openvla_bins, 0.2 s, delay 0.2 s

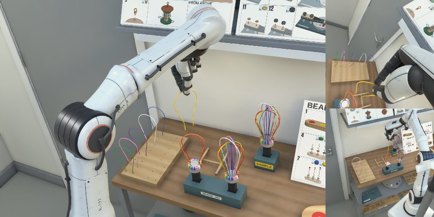R 68 -65 1236, 14 79 60, -44 -49 75, 0, tips 21 55 176, 23 76 178, 9 62 100, -14 58 89, -30 57 81. Base. Camera 1098, -14 -81 -57

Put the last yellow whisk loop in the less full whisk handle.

129 129 128 128 126 126 0 128 128 128 128 128 128 128 128 128 128 128 128 128 128 128 128 128 128
